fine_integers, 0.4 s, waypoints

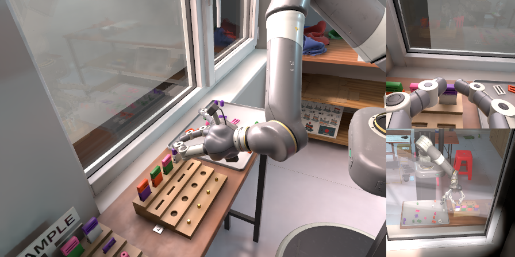R 582 203 119, 94 -5 -32, -5 -100 0, 10, tips 0 -18 176, 30 123 159, 0 16 177, -30 123 158. Camera 271 692 552, 40 -72 -56, -90 -44 -8
58175,20332,11939,25343,-679,18096,1025,0,-1789,17559,3034,12252,15875,0,1566,17743,-3034,12346,15819

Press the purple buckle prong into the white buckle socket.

58471,20330,11715,25338,-672,18106,51,0,-1041,17605,3034,12420,15653,0,923,17814,-3034,12498,15755
